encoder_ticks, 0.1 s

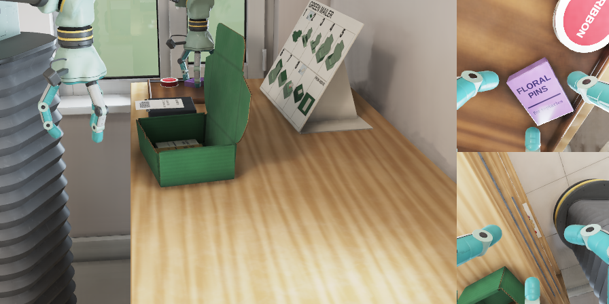R joints 110 48 -111 115 128 -94 -58, 444 -238 951, 0 0 -100, -87 50 0, 74, tips 0 -45 147, 39 23 146, -39 22 147. L joints 63 84 -82 66 -109 85 119, 347 690 805, 0 -1 -100, -96 29 0, 80, tips 0 48 146, 42 -24 146, -42 -24 146. Torso joints 331. Base. Camera 1042 -1345 1355, -27 90 -34, 96 28 0
3302,2598,781,3358,3504,974,1384,74,0,-45,147,39,23,146,-39,22,147,2766,3002,1114,2798,809,3015,3405,80,0,48,146,42,-24,146,-42,-24,146,331,0,0,2048

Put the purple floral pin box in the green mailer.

3302,2598,781,3358,3504,974,1384,74,0,-45,147,38,23,146,-40,22,147,2758,2997,1113,2790,817,3004,3405,81,0,48,146,42,-24,146,-42,-24,146,331,0,0,2048
